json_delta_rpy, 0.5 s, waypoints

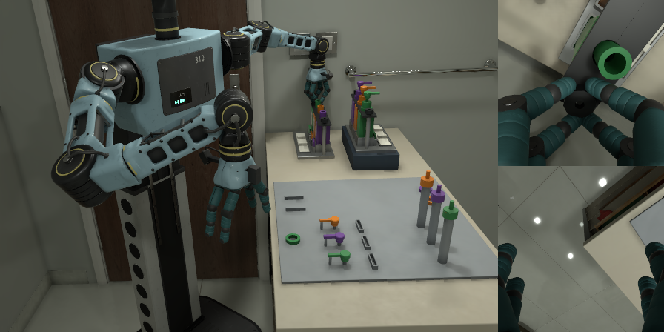R 471 -230 247, 0 0 -100, 0 100 0, 112, tips 19 -66 131, 19 66 131, -19 66 131, -19 -66 131. L 39 776 157, 0 0 -100, -36 -93 0, 7, tips 19 11 129, 19 -12 130, -19 -5 131, -19 7 131. Base. Camera 983 -803 720, -58 69 -43, 78 63 -4

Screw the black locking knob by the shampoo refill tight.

{"right": {"position": {"x": 0.1, "y": -0.6, "z": -0.1}, "rotation": {"roll": 0.1, "pitch": 0.0, "yaw": 0.0}}, "left": {"position": {"x": 0.7, "y": -0.8, "z": -0.2}, "rotation": {"roll": -0.1, "pitch": 0.0, "yaw": -66.5}, "grip": 0.00, "thumb": {"thumb_x": 0.0, "thumb_y": -3.1, "thumb_z": -1.0}, "index": {"index_x": 0.0, "index_y": 9.5, "index_z": -3.6}, "middle": {"middle_x": 0.0, "middle_y": 10.7, "middle_z": -5.6}, "ring": {"ring_x": 0.0, "ring_y": -10.8, "ring_z": -4.9}}, "base": {"forward": 0.0, "left": -0.1, "turn_left": 0.0}}
